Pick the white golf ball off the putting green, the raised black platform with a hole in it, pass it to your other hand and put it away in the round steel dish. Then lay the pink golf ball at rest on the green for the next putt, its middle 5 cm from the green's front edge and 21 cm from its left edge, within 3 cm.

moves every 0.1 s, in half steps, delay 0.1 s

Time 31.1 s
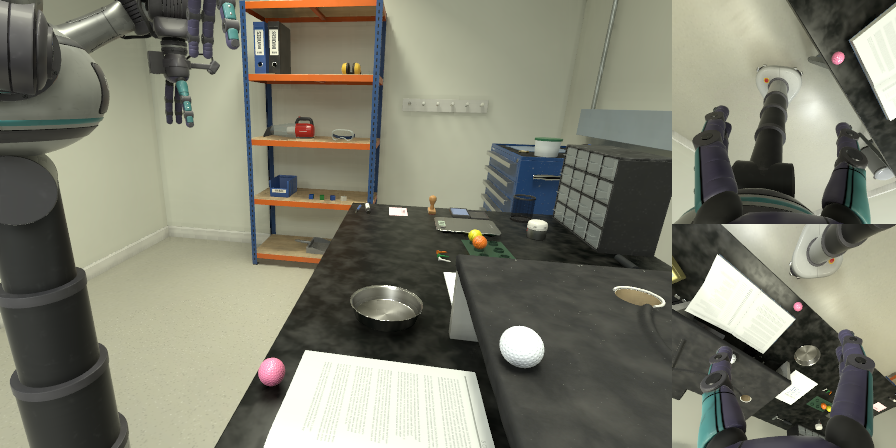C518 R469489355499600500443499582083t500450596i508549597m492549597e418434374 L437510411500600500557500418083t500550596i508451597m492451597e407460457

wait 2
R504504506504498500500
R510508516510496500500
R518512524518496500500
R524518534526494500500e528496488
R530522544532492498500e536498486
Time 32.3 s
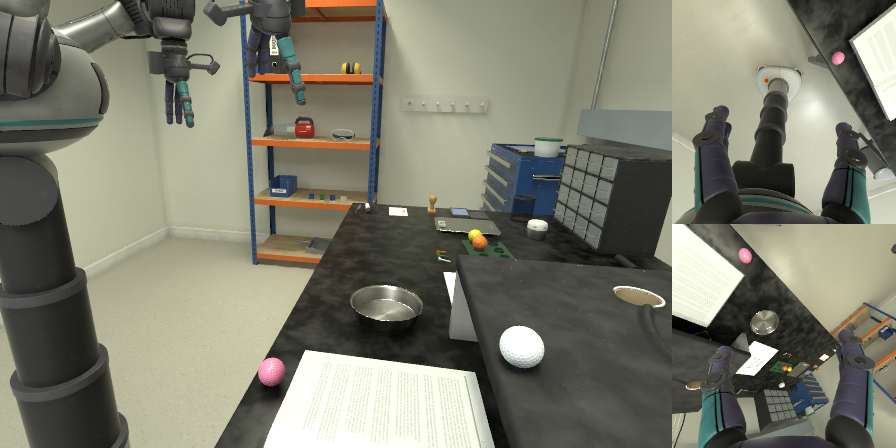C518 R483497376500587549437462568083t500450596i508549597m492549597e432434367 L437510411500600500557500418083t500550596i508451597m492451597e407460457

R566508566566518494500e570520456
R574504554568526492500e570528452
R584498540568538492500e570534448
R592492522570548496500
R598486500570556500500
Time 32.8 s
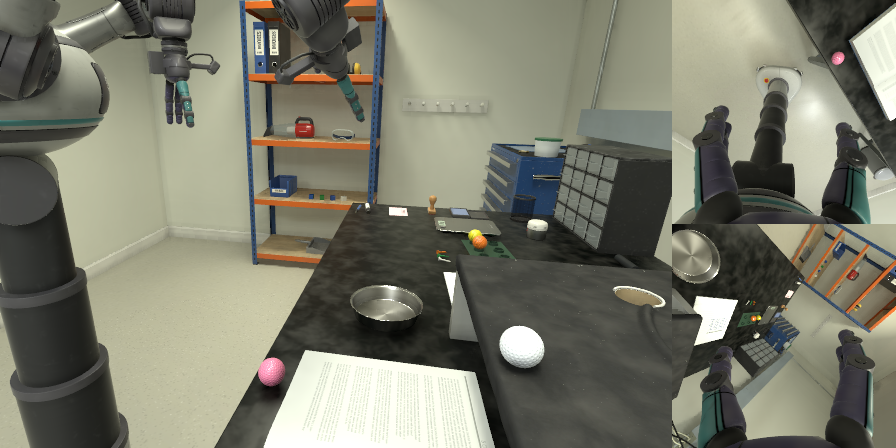C518 R503497391523542588448429547083t500450596i508549597m492549597e451440355 L437510411500600500557500418083t500550596i508451597m492451597e407460457

R602480478568564502500e548548440
R600474458568570508500e536546438
R592468438570572512500e526544438
R584468422574572516500e518540440
R574472410576572520500e510538444
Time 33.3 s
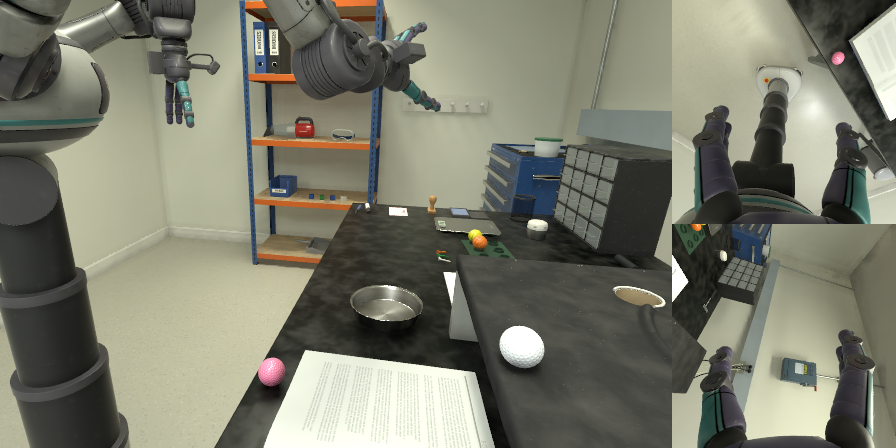C518 R530490381573492568474405516083t500450596i508549597m492549597e463452339 L437510411500600500557500418083t500550596i508451597m492451597e407460457

R560482402576568526500e504536448
R546494398576564530500e500534450
R534510400576558532500e500536452
R522526406574554534500e498538456
R510540416572548538500e494536460
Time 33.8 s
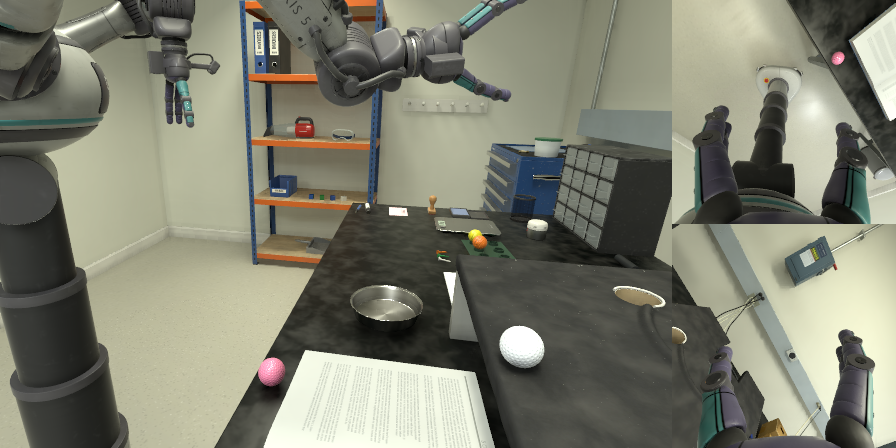C518 R544489354599490505493410457083t500450596i508549597m492549597e464462324 L437510411500600500557500418083t500550596i508451597m492451597e407460457

R500548430570542538500e494536464
R492552446568536538500e494536466
R486552460566530536500e492534470
R484548472562524534500e492532474
R482542482556520530500e492530478
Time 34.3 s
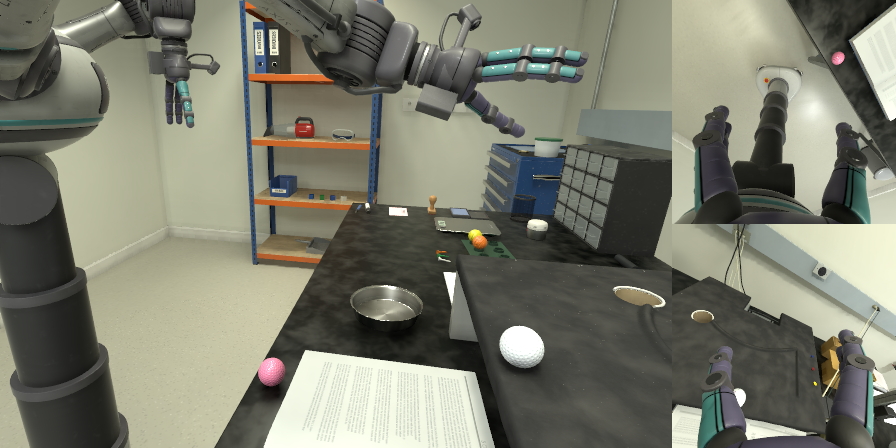C518 R543503338592532477495452412083t500450596i508549597m492549597e462472315 L437510411500600500557500418083t500550596i508451597m492451597e407460457

R482536492550516526500e492524482
R484530498544512524500e492524484
R486522500538508520500
R486518502530506514500
R490512504524504510500
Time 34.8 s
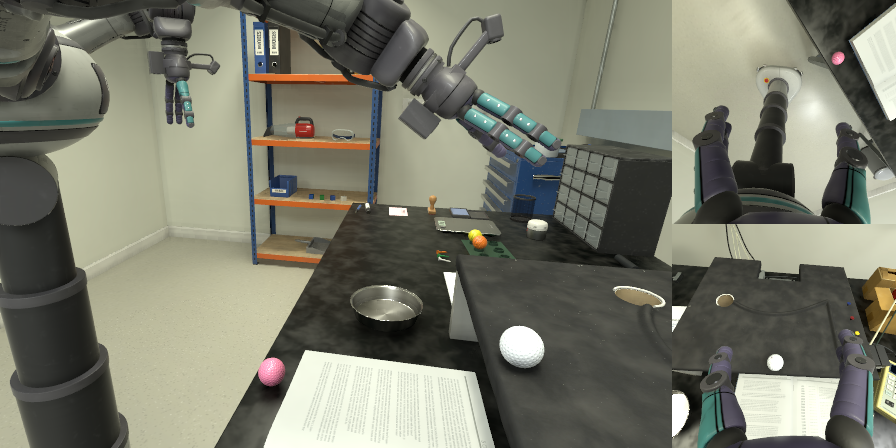C518 R539511336579559487490490401083t500450596i508549597m492549597e460479310 L437510411500600500557500418083t500550596i508451597m492451597e407460457

R494506504516504508500
R496502502508502504500
hold
hold
hold
R500504500 L500504500
